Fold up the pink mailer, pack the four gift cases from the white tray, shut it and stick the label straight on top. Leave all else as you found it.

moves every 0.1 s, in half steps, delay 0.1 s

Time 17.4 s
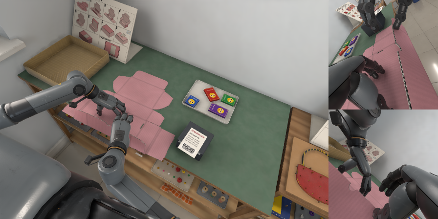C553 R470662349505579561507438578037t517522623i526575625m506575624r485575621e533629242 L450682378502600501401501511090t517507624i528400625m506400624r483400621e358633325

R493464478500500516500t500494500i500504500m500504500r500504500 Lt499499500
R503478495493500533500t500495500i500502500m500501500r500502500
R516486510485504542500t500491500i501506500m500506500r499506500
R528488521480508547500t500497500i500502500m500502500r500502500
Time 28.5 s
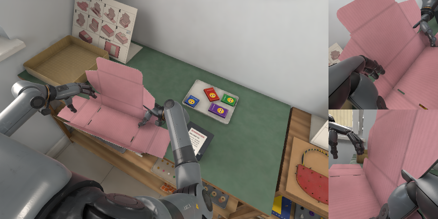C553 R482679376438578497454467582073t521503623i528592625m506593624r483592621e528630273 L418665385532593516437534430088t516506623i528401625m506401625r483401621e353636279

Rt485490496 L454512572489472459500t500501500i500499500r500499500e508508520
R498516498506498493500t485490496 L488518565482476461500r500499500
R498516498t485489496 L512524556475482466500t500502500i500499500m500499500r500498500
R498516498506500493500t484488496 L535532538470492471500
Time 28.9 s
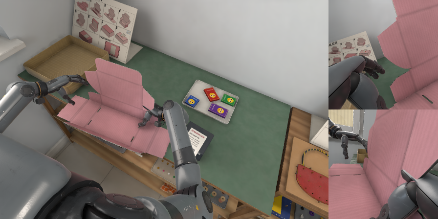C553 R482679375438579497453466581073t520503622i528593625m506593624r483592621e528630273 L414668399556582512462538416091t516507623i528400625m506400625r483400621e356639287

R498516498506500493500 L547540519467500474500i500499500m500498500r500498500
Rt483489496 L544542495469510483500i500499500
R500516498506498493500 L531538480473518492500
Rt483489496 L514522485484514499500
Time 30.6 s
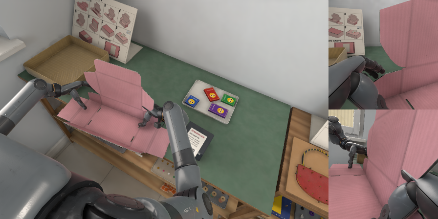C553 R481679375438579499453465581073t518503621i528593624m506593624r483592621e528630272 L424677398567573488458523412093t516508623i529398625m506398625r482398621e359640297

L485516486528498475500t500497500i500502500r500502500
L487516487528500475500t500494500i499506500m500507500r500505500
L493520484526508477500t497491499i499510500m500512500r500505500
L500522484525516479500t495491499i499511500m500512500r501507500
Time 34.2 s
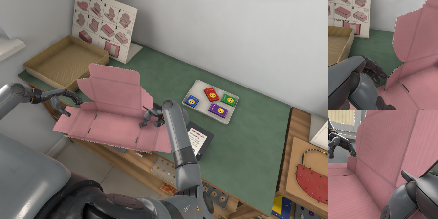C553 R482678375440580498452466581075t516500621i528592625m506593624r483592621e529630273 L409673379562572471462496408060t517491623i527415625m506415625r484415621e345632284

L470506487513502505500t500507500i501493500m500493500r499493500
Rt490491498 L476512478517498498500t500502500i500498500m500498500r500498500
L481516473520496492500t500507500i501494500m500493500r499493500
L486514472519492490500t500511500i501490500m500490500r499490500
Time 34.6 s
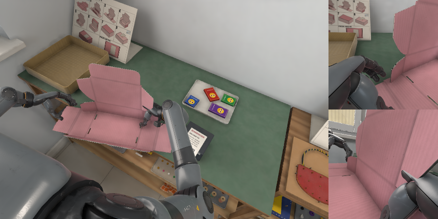C553 R482678375440580498452466581075t516500621i528592625m506593624r483592621e529630273 L402676374561577481461508408072t517497624i528409625m506409625r483409621e343629275

L500510480510484490500t500515499i501489500m500485500r499488500
L518506485500478492500t500511498i501492499m500488500r499488500
Rt491491498 L525502487495476493500i501494499
L527502488496474491500
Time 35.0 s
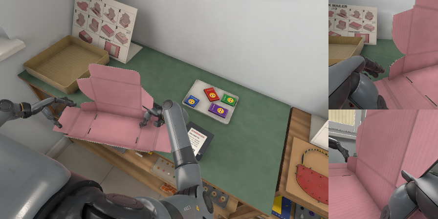C553 R482678376440580498452466581076t517500621i528592625m506593624r483592621e529630273 L405677371568573493476513404096t517512622i529398625m506394625r482393621e350629264

L525502487496474491500
L526500493495478493500e538502465
L529494517487488495500e512512511
L532488540476502497500t500499501i500502501m500502500r500503500e496526554
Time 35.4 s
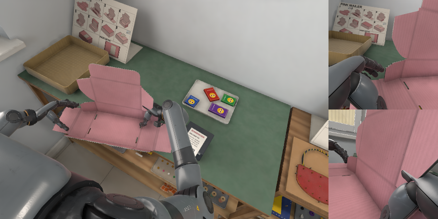C553 R482678375440580498452466581075t517501621i528592625m506593624r483592621e529630273 L410676369573569501492510401096t517512622i529394623m506393625r482393621e357630258

L533488546476508497500t500500501i500501500m500501499r500501500e495530569
L531490536480508496500t500498501i500502501m500502500r500503500
L529494517487510495500
L528498502491512496500t500497501i500501500m500503500
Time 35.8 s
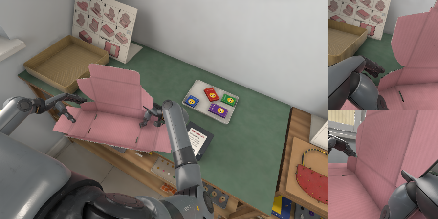C553 R482678376440580498452466581076t517500621i528592625m506593624r483592621e529630272 L417674377575565485485494401096t517511622i529397625m506395625r482396622e356636272

L525500497493510494500t500497501m500503500r500502500
L523500499495510493500t500496501i500502500
L523498499495512493500t500496501r500504499
L520498500493510494500t500491502i500504501m500502500r500504500
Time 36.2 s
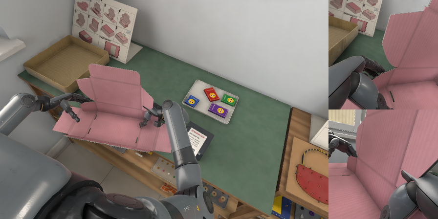C553 R482678376440580498452466581076t517500621i528592625m506593624r483592621e529630272 L423673376576560476477491403091t517507624i529399625m506398625r483399621e355637277

L521498498495508495500t500498500i500502500m500501500
L528496496497508495500t500496501i500503501m500501500r500501500
L539498490498506498500t500501500i500501500
L551502484502504498500t500504499i500499500m500499500r500497500
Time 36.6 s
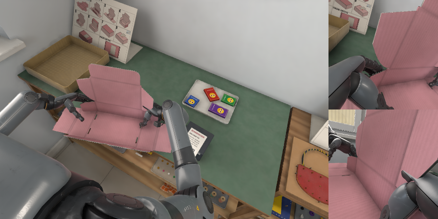C553 R482678376440580498452466581076t517500621i528592625m506593624r483592621e529630272 L427672375576557470472489405087t517502625i529399625m506399625r483402621e355637280

L552504485507502495500t500510497i500496499m500494500r499493500
L548504488511502496500
L530504494509502498500i501495499r500495500
Rt489491498 L515502497t500503499
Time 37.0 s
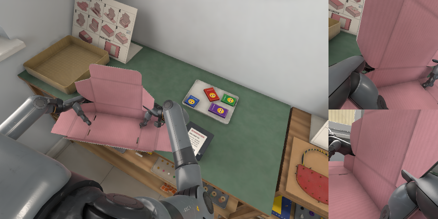C553 R482678375440580499452465581076t517500621i528592625m506593624r483592621e529630272 L436673373578556473471495405096t517512622i529394623m506394625r482395621e359639278

R497520497 Li500498499
hold
hold
hold
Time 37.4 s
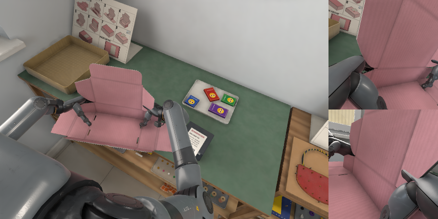C553 R482678376440580498452465581076t517500621i528592625m506593624r483592621e529630272 L436673373578556473471495405096t517513622i529393623m506393625r482393621e359639278

Rt489492497 L479500512503504503500t500494502i499506502m500502500r500502500
L449500526503506503500t500491502m500508500r501507500
R498520498505502495500 L429500536505506503500t500489502m500512500r501511500e470490524
Rt489492498 L422502536506504499500t500490501i500502501m500512500r501511500
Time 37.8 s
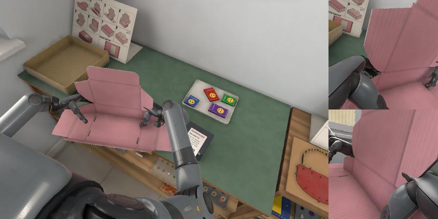C553 R482678375440580499452466581077t517499620i528592625m506593624r483592621e529630272 L429673376578556472468496405092t517506623i529398624m506398625r482398621e356638281

R501520496t489492498 L425502533509498498500t500489500m500512500r501511500
R501520496504500499500 L434500529513490495500t500494501i499507501m500501500r500503500
L449498517521478486500t500501500i500502500m500501500
L458498505531466480500t500500499i499506500m500502500r500502500
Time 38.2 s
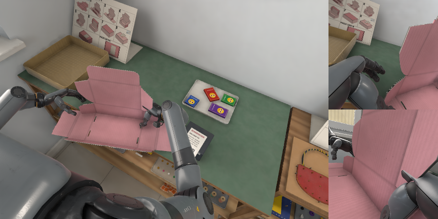C553 R482678376441581499452465581077t517499620i528592625m506593624r483592621e529630272 L414673382581556480472507404074t517496624i528403626m506409625r483409621e352636282

L454498496538462478500i499508499m500503500e545502424
L445500488541470474500t500499500i500501500m500501500r500501500e530496445
R501520496505500497500 L434504473539496472500t500488500i500505500m500503499e505498487
L429506460541520470500t500503500i500499500m500497500r500497500e495506523
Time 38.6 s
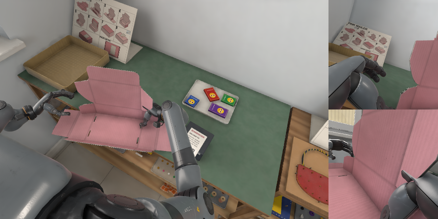C553 R482678375441581500452465580076t517499620i528592625m506593624r483592621e529630272 L401672380592538513497540408068t517494624i528407625m506411624r484410621e359636269

Rt489492498 L441508460549526474500e498514549
R501520496506500499500 L459516464553524481500t500507500i500499500m500497501r500499500e505518561
L481526473555516492500t500505500i500498500m500497500r500498500e515520561
R501520496505500497500 L501532484556508504500t500504500i500498500m500497500r500498500e519518555
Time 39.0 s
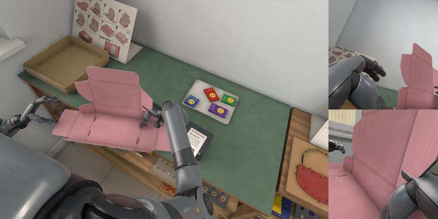C553 R482678375441581500452464580077t517499621i528592625m506593624r483592621e529630272 L391674372597522509491570429073t517498624i528408625m506408625r483408621e359638276

L518534494555506518500t500505500i500496500m500495500r500496500e512512548
L524532501549508527500
L516522501529506519500t499504500m500498500
hold
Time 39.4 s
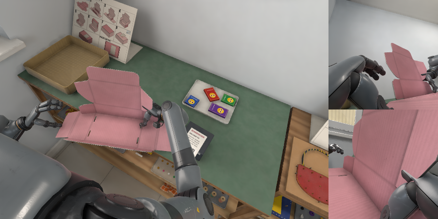C553 R482678375441581500452465580076t517499621i528592625m506593624r483592621e529630271 L394681371594530515478589461082t517502624i528404625m506403625r483404621e362641287

hold
L502502502500500502500t499503499
Lt499504499
hold
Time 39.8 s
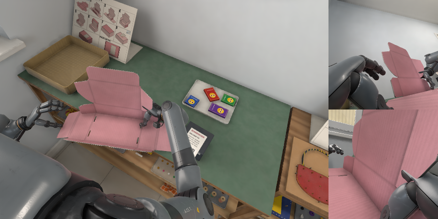C553 R482678375441581500452465580076t517500621i528592625m506593624r483592621e529630271 L394681371594531515477589462082t517502624i528404625m506403625r483404621e362641287

L498500502t499504499
L477500501
L457498501
L452494502
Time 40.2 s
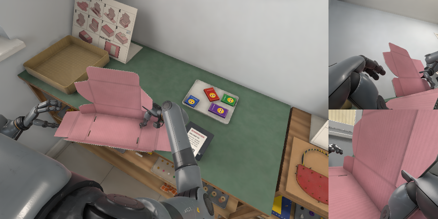C553 R482678375441581500452465580076t517499621i528592625m506593624r483592621e529630271 L389681370594531515477589462085t516505623i528404625m506403625r483404621e360640287

L459488501t500498500
L475466503
L490444506
L499436506499502504500
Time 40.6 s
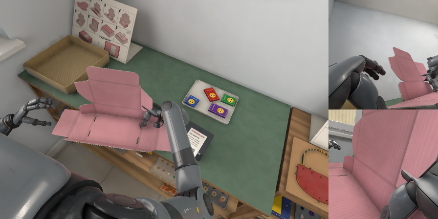C553 R482678375441581500452465580076t517499621i528592625m506593624r483592621e529630271 L383673371594531515476589462084t516504623i528404625m506403625r483404621e357639285

L505436505498502510500
L516446503495506523500e472480461
L527460500494508538500t500499501
L544472493492508545500
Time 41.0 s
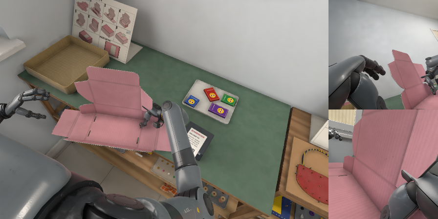C553 R482678375441581500452465580076t517499621i528592625m506593624r483592621e529630271 L385663371589544511463584460083t516503623i528404625m506403625r483404621e354636279

L562482487491506551500t500499500i500501500m500501500
L582496481490508555500t500495500
L599508477490510557500t500500499r500501500
L608516475490514555500t500498500i500501500m500501500
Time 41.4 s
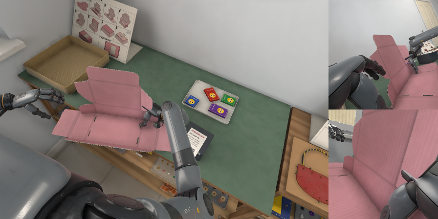C553 R482678375441581500452465580076t517499621i528592625m506593624r483592621e529630271 L400661367564576501431559458079t516500624i528405625m506404625r483404621e346630271

L612520473490520553500t500502500
L614522474491524551500e486508583
L610522475493524550500t500501500e509522598
L601520479498518545500e529528592
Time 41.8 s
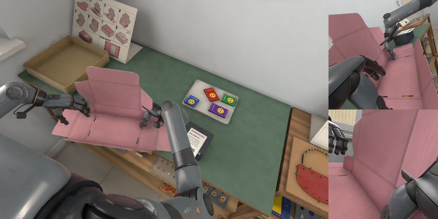C553 R482678375441581500452465580076t517499621i528592625m506593624r483592621e529630271 L423667360528595487408523467080t516502624i528405625m506405625r483405621e339628283

L590518483503508542500t500499500m500501500r500501500e544532577
L566518490508490530500t500496501i500501500
L544518495514474519500t500499500
L527520500516462510500t500498500
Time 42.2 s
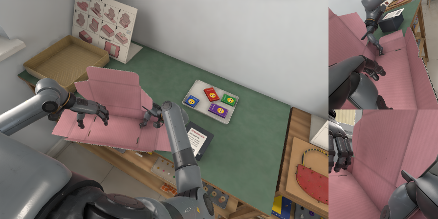C553 R482678375441581500452465580076t517499621i528592625m506593624r483592621e529630271 L439671357501599490406498466078t516500624i528406625m506405625r483405621e347634299

L513520505516456503500t501493501i500503501m500502500
L506530511510468500500t500501500i500500499m500501500
L504540519506482499500i500499499
L502540527m500499500
